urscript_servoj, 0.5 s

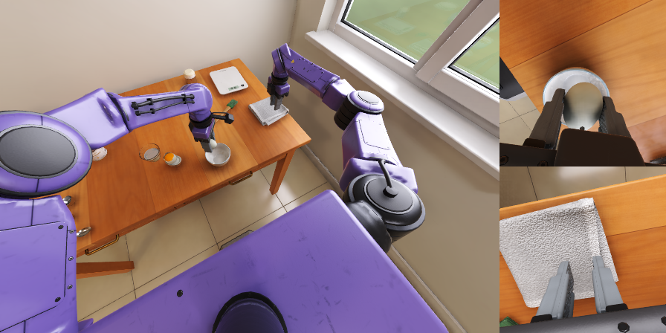R joints 76 50 104 58 47 106 64, 609 -436 835, 0 0 -100, -100 0 0, 25. L joints 119 -16 41 68 -15 -70 127, 518 -76 865, 1 1 -100, 82 -57 0, 43. Torso joints 692. Camera 107 -31 1389, 42 -23 -88, -47 -88 0
servoj([1.3205, 0.8738, 1.8142, 1.0205, 0.8191, 1.8500, 1.1184]) # right
rq_move(186) # right
servoj([2.0846, -0.2712, 0.7096, 1.1783, -0.2589, -1.2208, 2.2234]) # left
rq_move(138) # left
set_torso([0.692])

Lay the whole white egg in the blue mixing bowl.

servoj([1.3186, 0.8736, 1.8148, 1.0200, 0.8195, 1.8479, 1.1193]) # right
servoj([2.0589, -0.2830, 0.7519, 1.1992, -0.3074, -1.1982, 2.2782]) # left
rq_move(151) # left
